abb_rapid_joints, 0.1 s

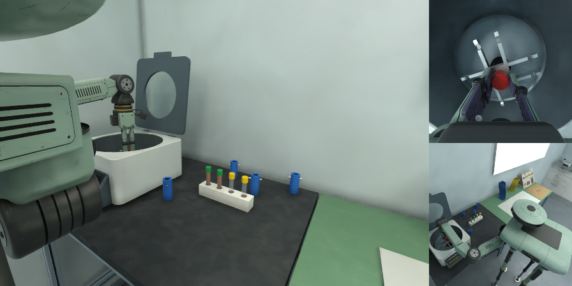R joints -81 103 80 92 77 100 16, 670 292 126, 0 0 -100, 48 88 1, 32. Torso joints 616. Base. Camera 68 -323 385, 89 36 -27, 38 -92 2
MoveAbsJ [-80.6,103.1,79.6,91.6,76.7,99.6,15.7], vmax, fine, tool0;
g_MoveTo 32.2;
Set_torso [616.2];
Set_base [0.0,0.0,0.0];

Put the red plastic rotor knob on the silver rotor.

MoveAbsJ [-80.6,102.6,79.7,91.6,76.6,99.5,25.7], vmax, fine, tool0;
g_MoveTo 0.8;
Set_base [-0.2,-0.1,0.0];
